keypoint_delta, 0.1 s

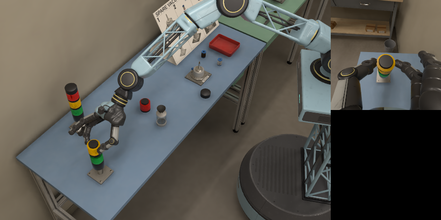R -269 1233 868, -50 61 -61, -78 -3 62, 42, tips 0 -34 175, 30 95 176, 0 32 177, -30 95 177. Camera 1441, 0 77 64, 100 0 0

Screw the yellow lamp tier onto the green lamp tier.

R500509501488499509511500490t500528490i500501500m500459482r500500500
